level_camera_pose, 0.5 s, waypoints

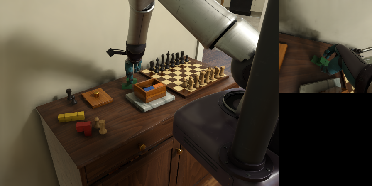R -47 489 962, 0 100 0, -14 0 99, 34, tips 15 22 124, 24 72 125, 6 71 125, -10 40 67, -21 39 60. Base. Camera 537, 0 51 86, 100 1 0
R488622491500600500486500599034t500500500i500500500m500500500r500500500l500500500 B500500500

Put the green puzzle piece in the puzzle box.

R488623491500600500486500599026t500504500i500496500m500495500r500500499
